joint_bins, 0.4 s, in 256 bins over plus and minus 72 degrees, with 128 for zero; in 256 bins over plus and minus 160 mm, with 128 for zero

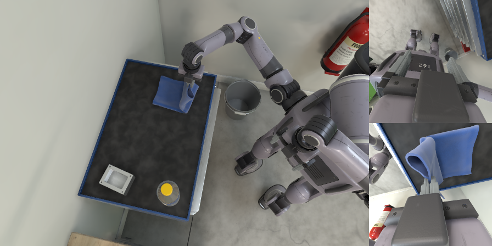R joints 12 104 6 99 106 -105 -30, 329 -512 124, 0 -2 -100, 64 -77 1, 5. L joints 152 -3 -98 71 -28 100 -105, 273 -55 293, 0 0 -100, 0 -100 0, 94. Torso joints 354. Camera 655 -55 1070, -20 -31 -93, -84 54 0

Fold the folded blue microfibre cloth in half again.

145 127 114 136 128 128 133 1 128 128 128 127 128 128 128 255 127
